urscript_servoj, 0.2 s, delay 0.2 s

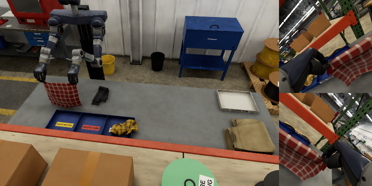R joints 10 59 -38 81 7 -77 31, 682 -97 258, 36 -1 -93, 93 -1 36, 0, tips 16 46 122, 22 54 126, 4 53 124, -13 48 122, -27 50 109. L joints 0 51 -10 83 -1 -77 10, 681 141 257, 35 0 -94, -94 1 -35, 0, tips 21 -45 122, 20 -57 126, 5 -52 123, -13 -49 122, -27 -51 109. Torso joints 592. Base. Camera 1684 790 1183, -71 -9 -70, -11 99 -2
servoj([0.1746, 1.0290, -0.6623, 1.4140, 0.1250, -1.3477, 0.5494]) # right
rq_move(255) # right
set_thumb([0.016, 0.046, 0.122]) # right
set_index([0.022, 0.054, 0.126]) # right
set_middle([0.004, 0.053, 0.124]) # right
set_ring([-0.013, 0.048, 0.122]) # right
set_little([-0.027, 0.050, 0.109]) # right
servoj([-0.0068, 0.8986, -0.1763, 1.4541, -0.0172, -1.3429, 0.1788]) # left
rq_move(255) # left
set_thumb([0.021, -0.045, 0.122]) # left
set_index([0.020, -0.057, 0.126]) # left
set_middle([0.005, -0.052, 0.123]) # left
set_ring([-0.013, -0.049, 0.122]) # left
set_little([-0.027, -0.051, 0.109]) # left
set_torso([0.592])
set_base([0.000, 0.000, 0.0000])

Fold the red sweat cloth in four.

servoj([0.2129, 0.8869, -0.6966, 1.5582, 0.0749, -1.3829, 0.5688]) # right
set_thumb([0.021, 0.078, 0.101]) # right
set_index([0.019, 0.031, 0.114]) # right
set_middle([0.005, 0.043, 0.119]) # right
servoj([-0.0003, 0.7430, -0.1880, 1.6000, -0.0386, -1.3574, 0.1861]) # left
set_thumb([0.021, -0.078, 0.101]) # left
set_index([0.020, -0.032, 0.114]) # left
set_middle([0.005, -0.044, 0.119]) # left
set_little([-0.028, -0.052, 0.109]) # left
set_base([0.000, 0.000, 0.0001])
